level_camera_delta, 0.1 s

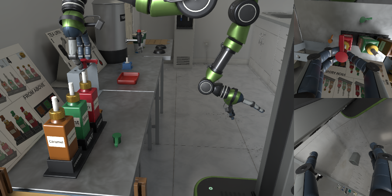R 462 543 1027, 66 75 7, -63 50 60, 126, tips 0 -75 146, 12 74 147, -12 74 147. L -203 201 723, 2 99 14, -12 14 -98, 13, tips 0 16 144, 12 -15 146, -12 -13 146. Base. Camera 1217, -1 41 91, 100 2 0

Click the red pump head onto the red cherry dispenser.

R500500500500500500500i500500500m500500500 L499504501498505501487t500479491i500518492m500518492 B500500500
